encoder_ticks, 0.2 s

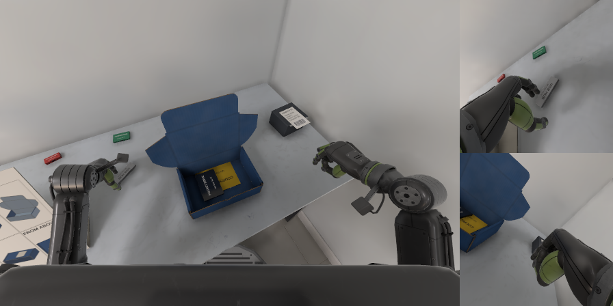R joints -18 26 24 137 59 -65 -20, 374 -263 962, 38 19 -91, 81 42 42, 0, tips 21 44 81, 17 48 124, 6 43 74, -10 40 66, -22 39 60. L joints -10 22 17 124 7 -87 30, 371 405 853, 0 0 -100, -81 -58 0, 56, tips 15 -11 124, 24 -82 125, 7 -83 125, -10 -40 66, -22 -39 60. Torso joints 459. Base. Head 0 55. Camera 92 0 1417, 57 0 -82, 0 -100 0
1847,2348,2326,3611,2723,1304,1820,0,21,44,81,17,48,124,6,43,74,-10,40,66,-22,39,60,1940,2300,2240,3460,2131,1064,2395,56,15,-11,124,24,-82,125,7,-83,125,-10,-40,66,-22,-39,60,459,0,0,2048,2048,2675

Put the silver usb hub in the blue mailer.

1847,2348,2326,3610,2723,1304,1820,0,21,44,81,17,48,124,6,43,75,-10,40,66,-22,38,60,2005,2267,2203,3420,2026,1017,2468,56,15,-12,125,24,-81,125,6,-82,125,-10,-40,66,-21,-39,59,459,0,0,2048,2049,2675
